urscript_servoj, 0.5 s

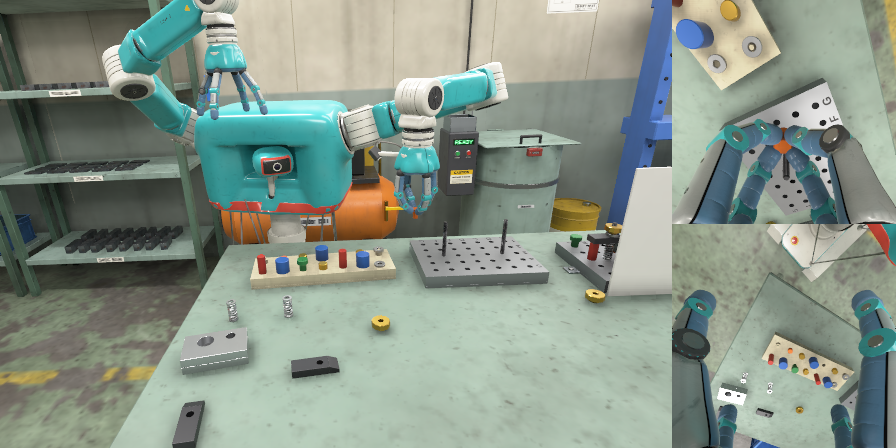R joints 122 21 -53 72 113 -115 -1, 352 39 322, 0 0 -100, 0 100 0, 126, tips 0 -73 123, 72 0 123, 0 72 123, -72 0 123. L joints 98 102 -86 117 -71 88 -114, 372 428 125, 0 0 -100, -85 -53 0, 9, tips 0 10 122, 11 0 122, 0 -12 123, -11 0 122. Torso joints 355. Base. Camera 1156 452 395, -91 -22 -36, -22 97 -4
servoj([2.1215, 0.3590, -0.9191, 1.2636, 1.9694, -2.0096, -0.0207]) # right
rq_move(0) # right
set_thumb([0.000, -0.073, 0.123]) # right
set_index([0.072, 0.000, 0.123]) # right
set_middle([0.000, 0.072, 0.123]) # right
set_ring([-0.072, 0.000, 0.123]) # right
servoj([1.7113, 1.7808, -1.4980, 2.0422, -1.2470, 1.5338, -1.9854]) # left
rq_move(237) # left
set_thumb([0.000, 0.010, 0.122]) # left
set_index([0.011, 0.000, 0.122]) # left
set_middle([0.000, -0.012, 0.123]) # left
set_ring([-0.011, 0.000, 0.122]) # left
set_torso([0.355])
set_base([0.000, 0.000, 0.0000])

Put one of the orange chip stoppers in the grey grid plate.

servoj([1.6315, 1.9405, -1.5041, 1.9670, -1.2654, 1.5302, -2.5241]) # left
rq_move(255) # left
set_thumb([0.000, -0.003, 0.114]) # left
set_index([-0.009, -0.001, 0.109]) # left
set_middle([0.000, 0.010, 0.108]) # left
set_ring([0.009, -0.001, 0.110]) # left
set_base([0.000, 0.000, -0.0001])
